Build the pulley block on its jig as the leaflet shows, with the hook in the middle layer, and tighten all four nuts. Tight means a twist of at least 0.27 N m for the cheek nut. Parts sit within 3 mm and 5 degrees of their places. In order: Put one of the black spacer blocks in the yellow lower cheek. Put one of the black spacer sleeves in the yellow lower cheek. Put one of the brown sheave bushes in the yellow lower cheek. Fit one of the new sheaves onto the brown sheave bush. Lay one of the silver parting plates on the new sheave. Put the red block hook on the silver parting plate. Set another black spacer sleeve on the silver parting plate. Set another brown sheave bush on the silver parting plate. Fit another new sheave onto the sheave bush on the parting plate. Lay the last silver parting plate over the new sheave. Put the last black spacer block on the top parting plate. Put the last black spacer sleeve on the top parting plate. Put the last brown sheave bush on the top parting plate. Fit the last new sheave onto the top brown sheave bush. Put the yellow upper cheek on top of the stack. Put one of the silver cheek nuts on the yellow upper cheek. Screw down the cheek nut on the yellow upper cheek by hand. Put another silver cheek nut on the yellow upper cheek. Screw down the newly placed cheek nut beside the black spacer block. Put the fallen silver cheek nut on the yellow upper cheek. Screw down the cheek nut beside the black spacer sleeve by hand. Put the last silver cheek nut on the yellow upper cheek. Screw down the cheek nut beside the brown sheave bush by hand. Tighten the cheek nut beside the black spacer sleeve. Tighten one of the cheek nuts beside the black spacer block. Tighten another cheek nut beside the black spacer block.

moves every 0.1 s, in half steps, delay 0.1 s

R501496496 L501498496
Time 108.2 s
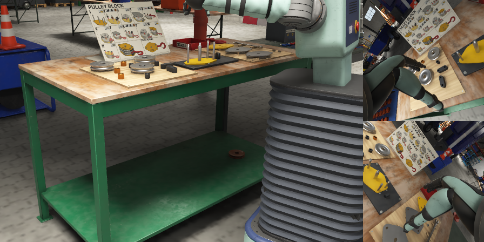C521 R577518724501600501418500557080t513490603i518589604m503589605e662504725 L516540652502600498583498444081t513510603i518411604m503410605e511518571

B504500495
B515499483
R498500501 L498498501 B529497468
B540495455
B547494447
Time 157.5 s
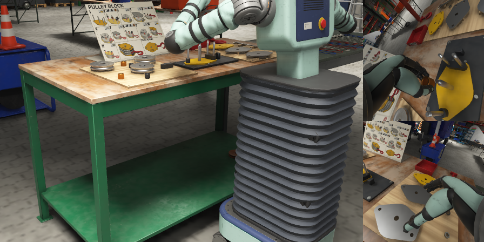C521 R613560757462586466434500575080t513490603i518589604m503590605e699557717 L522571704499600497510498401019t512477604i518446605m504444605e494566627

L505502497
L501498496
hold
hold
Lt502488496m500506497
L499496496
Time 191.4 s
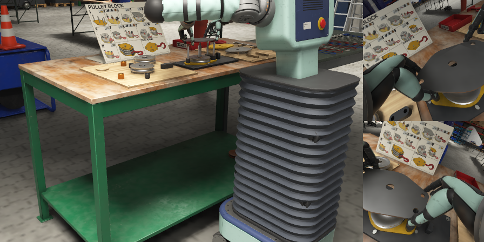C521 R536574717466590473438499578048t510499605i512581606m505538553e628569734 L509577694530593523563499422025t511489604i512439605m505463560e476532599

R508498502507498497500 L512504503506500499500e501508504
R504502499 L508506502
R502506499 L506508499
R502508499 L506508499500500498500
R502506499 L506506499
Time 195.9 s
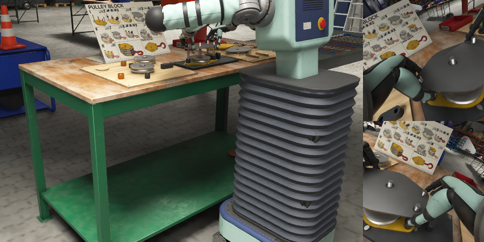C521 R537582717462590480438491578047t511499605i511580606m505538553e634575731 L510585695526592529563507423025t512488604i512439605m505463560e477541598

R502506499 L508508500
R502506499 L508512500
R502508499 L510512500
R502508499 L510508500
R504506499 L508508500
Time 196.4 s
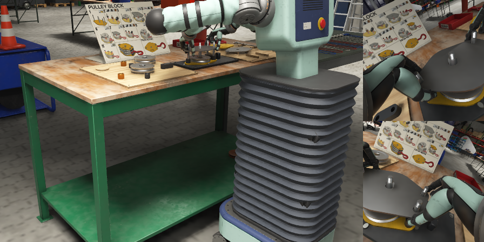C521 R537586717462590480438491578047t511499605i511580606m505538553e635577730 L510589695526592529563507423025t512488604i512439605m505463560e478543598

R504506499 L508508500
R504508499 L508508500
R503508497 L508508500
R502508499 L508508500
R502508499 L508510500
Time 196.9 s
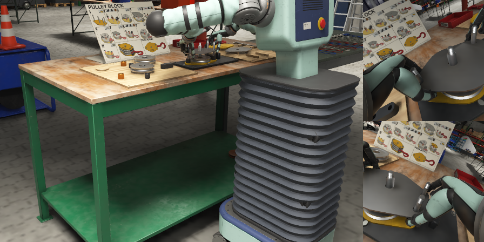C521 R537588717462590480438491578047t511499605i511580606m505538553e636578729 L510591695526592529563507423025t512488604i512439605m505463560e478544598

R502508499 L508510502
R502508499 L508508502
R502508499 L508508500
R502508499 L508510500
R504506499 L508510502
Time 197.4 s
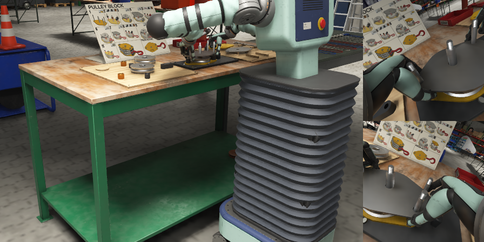C521 R537592717462590480438491578047t511499605i511580606m505538553e637579728 L510595695526592529563507423025t512488604i512439605m505463560e479547598

R504506499 L508506502
R502508499 L508504500
R502508499
R504506499
hold
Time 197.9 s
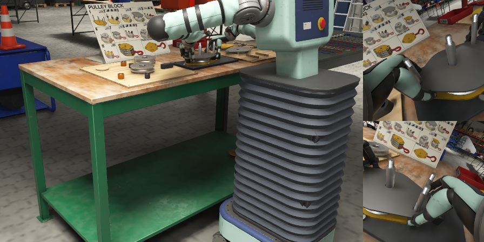C521 R537594718462590480438491578047t511499605i511580606m505538553e638580728 L510596695526592529563507423025t512488604i512439605m505463560e479548598

hold
R502500499
hold
Rt502514501i502486501 Li501502500
R502502499t501504501i501495501 L508500500t500499500i500501500
Rt500499500i500501500 Lt500501500i500499500
R502498499t500499500 Lt500502500i500499500
R502496499t500498500i499501500 L508496500t500503500i500498500
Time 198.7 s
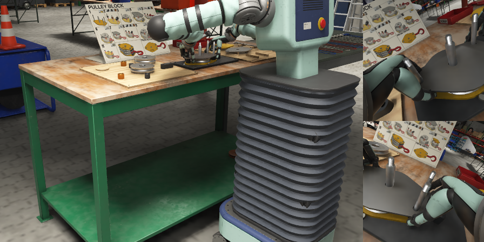C521 R537595717462590480438491578049t511498605i512582606m505538553e638580727 L510596695526592529563507423025t512488604i512438605m505462560e479548598

R502492500i500501500 L508494500t500504500i500498500
R502488500t501497500i500502500 L508488502t500507500i500493500
R504476499t501498500 L508474502t501512500i501486500m500501501
R504464499t501498500 L508462502t501516500i501480499m500501501
R504452499i501502499m500499502 L506454499t502514499i501485499m500501501
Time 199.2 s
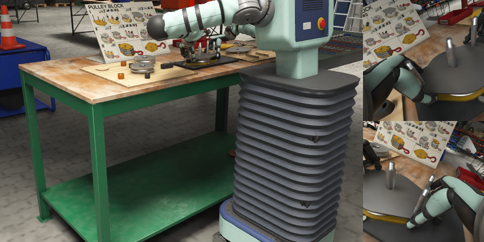C521 R537592717462590480438491578053t511494605i511583605m505538553e637580728 L510594695526592529563507423038t511497604i512430605m505462561e479547598

R502442500t501498499i501504499m500500505 L506448499t501505500i500495500m500501501e493462504
R501426504t501498500m500500505 L507432497t500496500i500502500
R501414515502500499500t501497499m500500505 L511418498500502502500t500494501m500501500
R495432548506502493500i500503499m500500505 L523426505497510505500i500502500
R491458584509504490500 L536444513493520511500t500498500
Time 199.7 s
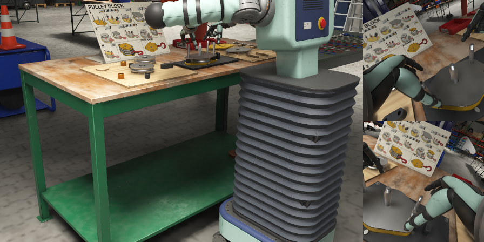C521 R537575719462590480438491578058t513491604i512586605m505537558e631572733 L511578695526592529562507422051t513504604i513419605m505463563e477536599

R489480598511504488500m500500503 L543466518491526514500
R489490598513504487500 L545480519491528514500t500499500
R489496600513504487500 L547486517491528512500
R489496600515504487500 L547490517491528514500
R489498600515506487500 L545492517492526515500
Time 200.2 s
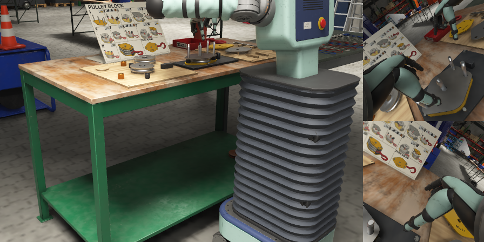C521 R534570748474596491439491579059t513490603i512588604m505537562e627559740 L523570700519597515539507408048t513502604i513419605m505464563e478529613

R489502598516506485500 L545494517493526513500
R488506596516506485500 L546498515491528512500
R488512596515506487500 L546498515491528514500
R489522592515504489500 L547498517491528514500
R491532584515504489500 L549498518493526513500
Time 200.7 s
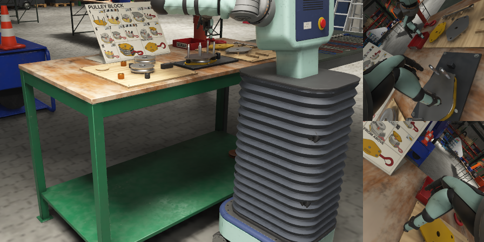C521 R531572776488599504442489581059t513490603i512588604m505537562e619551740 L535570704507600503513502401048t513502604i513419605m505464563e483526627

R493540558512504493500 L550496516493522511500
R495542530509502496500 L544496512494516509500
R500528510 L527496506499510504500
hold
R501498496 L503496497500500500500
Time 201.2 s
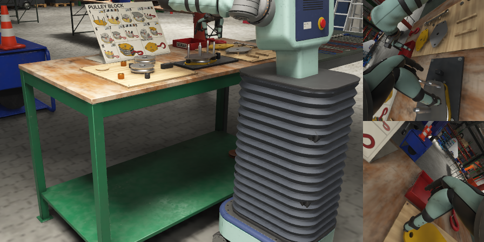C521 R529581788493599511443487581059t513490603i512588604m505537562e615552739 L544570707500600498498498400048t513502604i513419605m505464563e487524635

hold
R500498498
hold
hold
hold
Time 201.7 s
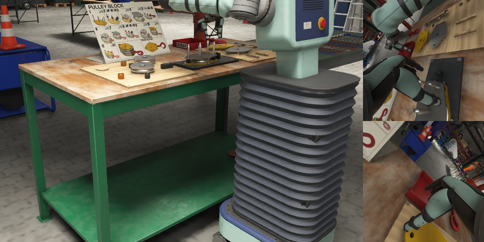C521 R529582788493599512443486581059t513490603i512588604m505537562e615552739 L545570707500600498498498400048t513502604i513419605m505464563e487524635

hold
L502498500
hold
L500496498
hold
B500498500
B500492502
B501483504
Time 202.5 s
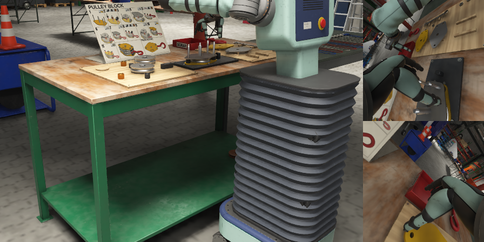C521 R529582788493599512443486581059t513490603i512588604m505537562e616552739 L545570707500600498498498400048t513502604i513419605m505464563e487524636

B501474506
B501465508
B501457509
L506498501 B502451510
B502445512
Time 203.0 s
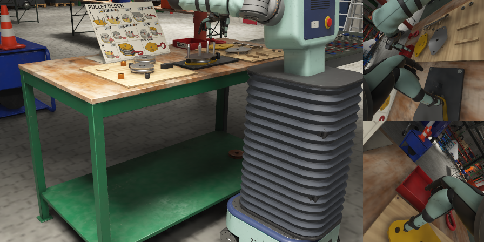C521 R537582796493599512441486579059t513490603i512588604m505537562e625552750 L554570717500600498500498400048t513502604i513419605m505464563e499524644

B502440513
B503437514
B503434515
B503432515
B503432515
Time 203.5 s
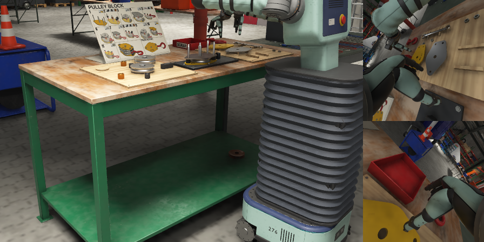C521 R552581815492599511437486576059t513490603i512588604m505537562e642552773 L574570737500600498505498400048t513502604i513419605m505464563e522524661

B503433514
B502436514
B502439514
B502444512
B502449511
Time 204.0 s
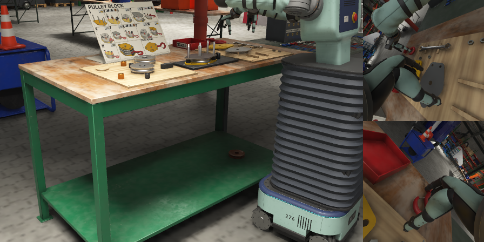C521 R569582837491599511433486573059t513490603i512588604m505537562e660552800 L594570760500600498511498401048t513502604i513419605m505464563e547524681

B502457510
B502464508
B501472506
B500481504
B500490502
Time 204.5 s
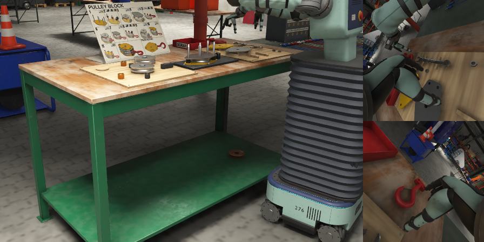C521 R578582851491599510430487570059t513490603i512588604m505537562e670552817 L606570775500600498514498401048t513502604i513419605m505464563e561524694

hold
hold
hold
hold
hold
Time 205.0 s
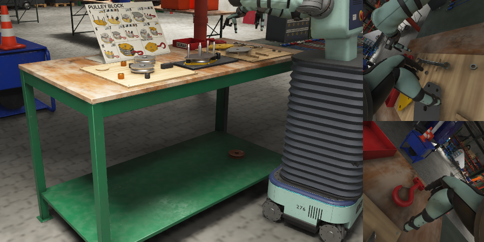C521 R578582852491599511430486570059t513490603i512588604m505537562e672552819 L607570776500600498515498401048t513502604i513419605m505464563e563524696

hold
hold
hold
R493504496t500507501i500497501
R487514495t500512501i500492501
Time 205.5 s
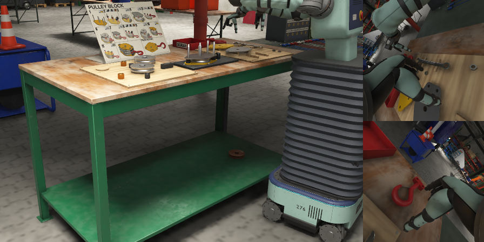C521 R579582853491599510430486570059t513490603i512588604m505537562e672552819 L607570776500600498515498401048t513502604i513419605m505464563e563524696

R481524495t500515501i500488501
R474532496t500513500i501488500
R474538496t499512500i500490500
R477542495t500507500i500489500
R484542496t500503500i500498500
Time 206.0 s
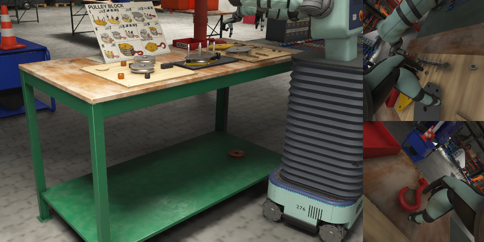C521 R572590852492599510430487570034t513508605i513573605m505537562e665552814 L607570776500600498515498401048t513502604i513419605m505464563e563524696

R495536497t500506500i500496500
R500528498t500500499
R502518499t500503500i500495500
R503506497t500504499i500494499
R503500497t501513498i501487498m500500498
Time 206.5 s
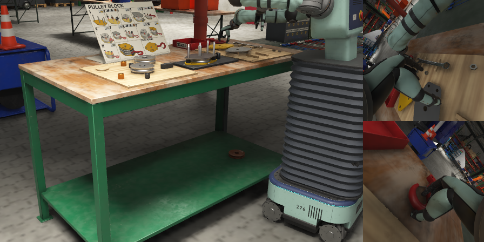C521 R570600852491599510430487570025t513514604i513565606m505537562e661554810 L607570776500600498515498401048t513502604i513419605m505464563e563524696

Rt500501500i500498500m500499500
Ri500503501m500500501
Rt500494501m500500501
Rt500497501
R505494497
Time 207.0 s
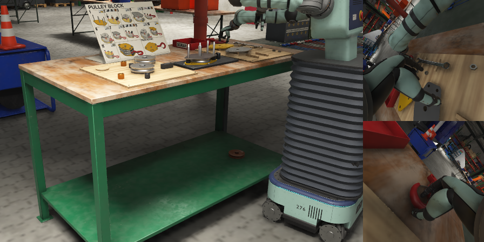C521 R570600852491599510430486570022t513516604i513563606m505537562e661554810 L607570776500600498515498401048t513502604i513419605m505464563e563524695

hold
hold
R504496499
hold
hold
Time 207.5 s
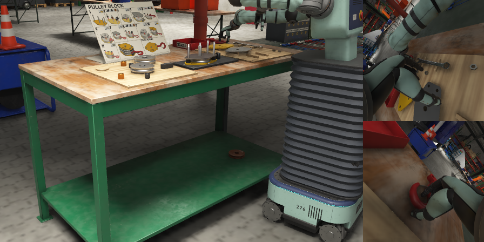C521 R570600852491599510430486570023t513515605i513564606m505537562e662555810 L607570776500600498515498401048t513502604i513419605m505464563e563524696

R510496502
R518496510
R525496518
R531498524
R536498529
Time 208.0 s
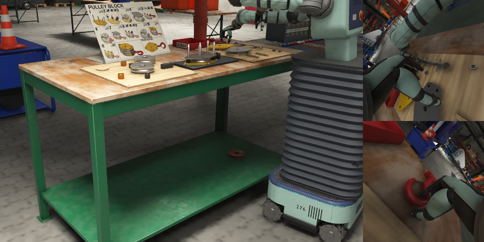C521 R574600855491599510430486570023t513515605i513564606m505537562e664555812 L607570776500600498515498401048t513502604i513419605m505464563e563524696

R543498535
R549498538
R552496541i499500499
R556496542
R556494540500502500500i499498499e540496524
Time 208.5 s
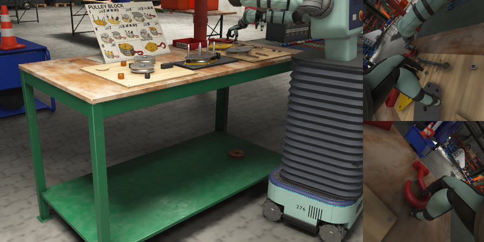C521 R587600867491599510430486570023t513515605i513564605m505537562e677558819 L607570776500600498515498401048t513502604i513419605m505464563e563524695

R561494531i499499500
R565496519
R566500499497500495500i499497500
R561500477493500494500
R552502461492502492500i499494500
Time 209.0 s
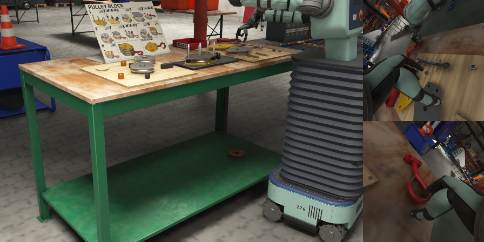C521 R602599870492599510430488570025t513515605i512568605m505537562e690559824 L607570776500600498515498401048t513502604i513419605m505464563e563524695

R545502449492504492500
R536502443492504492500i500492500
R533504440492506492500i501491499
R533504436494506492500i502490499
R534504434493506494500i502490499
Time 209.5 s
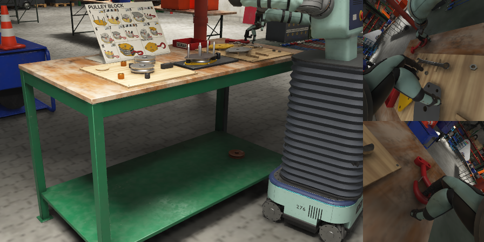C521 R614600854499600504433496574024t513515605i511566605m505537562e704562826 L607570776500600498515498401048t513502604i513419605m505464563e563524696

R532502434495506497500i502490499e523504499
R530502433497506497500
R530502433497506497500
R530502433499506498500
R530500435499506498500
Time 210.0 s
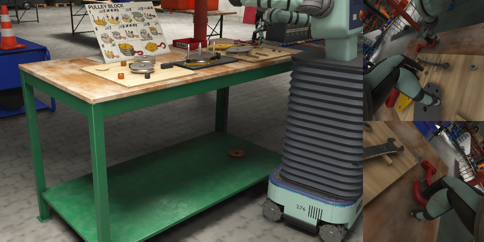C521 R622601837500600502437499578021t513515605i513561605m505537562e711564825 L607570776500600498515498401048t513502604i513419605m505464563e563524695

R531498437498506500500
R531496437500506500500i501497500
R533496438500506498500
R539498439499506498500i501498500
R542498442498506500500i500498500
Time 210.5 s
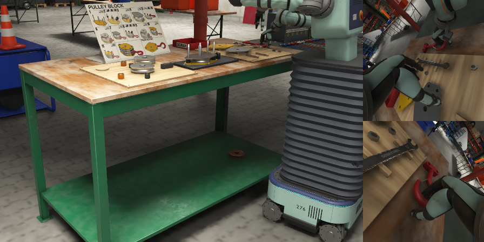C521 R630601822501600502441499581021t513515605i513561605m505537562e715567823 L607570776500600498515498401048t513502604i513419605m505464563e563524695

R541498446500506500500
R541498448500506498500i500499500
R541496448500506498500i500498499
R545496449500506500500t500500499i500498499e512510493
R546496463500506500500i499498499
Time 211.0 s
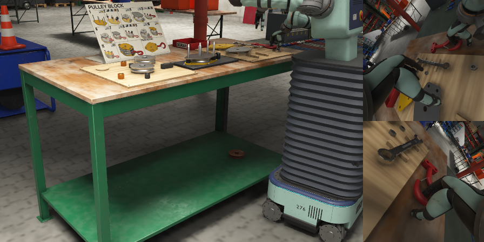C521 R641601808500600502446499584022t513515605i513563605m505537562e720571820 L607570776500600498515498401048t513502604i513419605m505464563e563524695

R545496482499506498500
R538496515499506498500
R529496544500508500500t500500501
R522496554500508500500i500499500
R520498554500506498500
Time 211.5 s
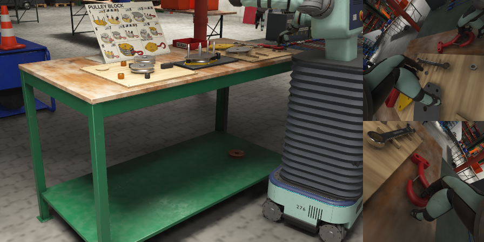C521 R651601811500600501452499588021t513515604i513561605m505537562e729568820 L607570776500600498515498401048t513502604i513419605m505464563e563524695

R518498547500506500500
R514496538502506500500i499502501
R512496529502506500500i499503501
R510498521500506500500
R506498510500504500500t500500499i499502500
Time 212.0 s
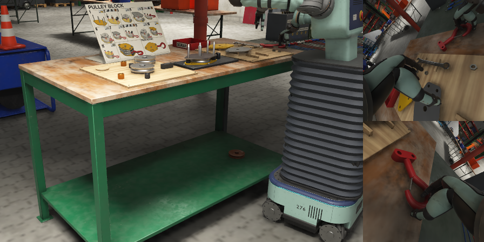C521 R656601822501600501457500590022t513515605i513562606m505537562e738560821 L607570776500600498515498401048t513502604i513419605m505464563e563525695

Ri499502500
hold
R500498498i500502500
L504498501t500497500i500504500
R499494496 L512500517500502500500t500491500i500509500
R498490491i500502500 L524504537t500488500i500513500
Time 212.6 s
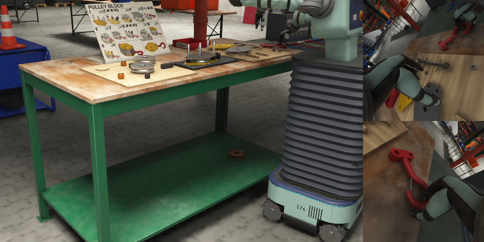C521 R656601823501600501458500591022t513515604i513563605m505537562e738560821 L607570776500600498515498401047t513502604i513420605m505464563e563525696

R499484494i500501500 L536508558500504500500t500492500i500506500
R500476498i500499500 L543510572502506500500t500495500i500506500m500500499
R500468500499502504500 L545508578502508500500t500501500i500502500
R500466500495502511500 L544506582502508500500t500498500i500503500
R501474502491504521500 L544508582502508500500t500501500i500501500
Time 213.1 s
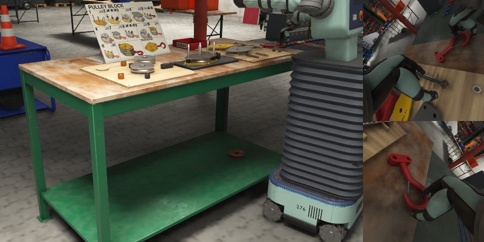C521 R656596822500600501458499591023t513515604i513564606m505537562e737558823 L617572793500600497510497401031t513491605i513432605m505464562e572527713

R501482504490506526500 L544512582502508500500t501492499i501509499m500500499
R499486506487506528500 L547520581504508501500t500498500i500501500m500500501
R497488505487506530500 L545530578504508501500t500494500i500505500m500499500
R496490507488506532500 L535544570504506501500t499501500i499496500m500500501
R496492509488506532500 L526554557502506500500t500501500i500497500
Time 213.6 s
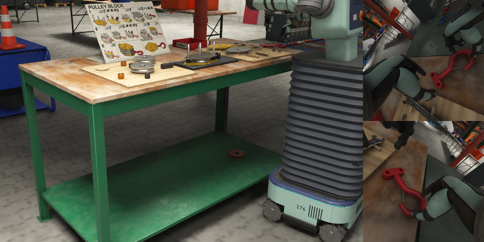C521 R654592824476597491463500593023t513515604i513564606m505537562e747554819 L630578817500600497502497400025t513487604i513436605m505464562e591532731

R494492509487506530500 L517552533
R494494509489506528500 L509544512504502499500e524520510
R495496505494504517500 L504524501e510506502
hold
L499498496
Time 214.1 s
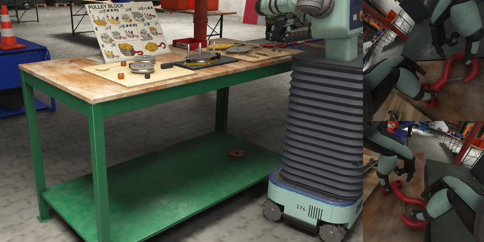C521 R652591827452586483468501595023t513515604i513564606m505537562e755557813 L634591826500600498499498400027t513488604i513433605m505464563e602538736

hold
hold
hold
hold
R499498496
hold
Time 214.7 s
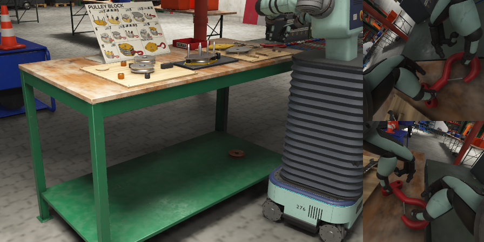C521 R652591826452586483468501595023t513515604i513564606m505537562e755557813 L634591826500600498499498400027t513488604i513433605m505464563e602538736

hold
hold
R500498498t500494501i500505500 L501500496
R501502496t500489501i500511500 L501502494e501494502
R501508496500498502500t500484500i500516500 L501508496e505492505
R502512499t500482499i500518499 L503512497e507496506
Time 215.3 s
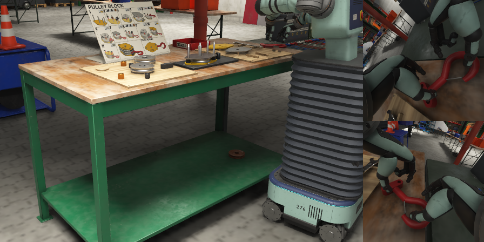C521 R652592826452586483468501595033t513508605i513571606m505537562e755558812 L634592825500600498499498400027t513488604i513433605m505464563e601538736

R502516499t500484498i500515498 L503514497e507500504
R501518496 L501516496e507502504
R501520496 L501520496e509504504
R501520496 L501520496e509506504
R500518498 L501518496
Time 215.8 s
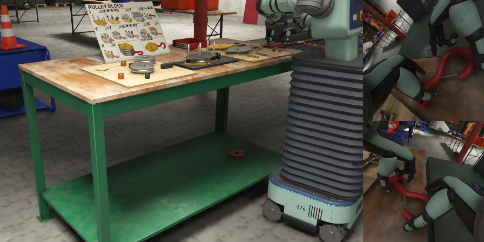C521 R652598826451586482467501594060t513490603i512588604m505537562e756562810 L635598825500600498499498400027t513488604i513433605m505464563e603537736

R499516498 L501514496
R499510498 L501510496
R500506498 L501506496
hold
hold
